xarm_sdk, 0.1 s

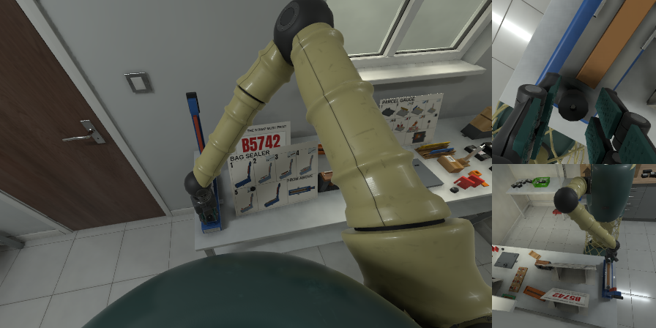R 502 95 110, 0 0 -100, 31 -95 0, 36. Base. Head -8 49. Camera 128 -10 847, 65 -9 -76, -13 -99 0
arm.set_servo_cartesian([501.9, 95.4, 110.0, 179.8, 0.1, 18.2])
arm.set_gripper_position(272)
base.move(0.0, 0.0, 0.0)
head.move(-7.6, 49.1)

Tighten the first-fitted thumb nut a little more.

arm.set_servo_cartesian([503.2, 96.1, 131.8, 179.8, 0.1, 17.7])
head.move(-7.7, 48.9)
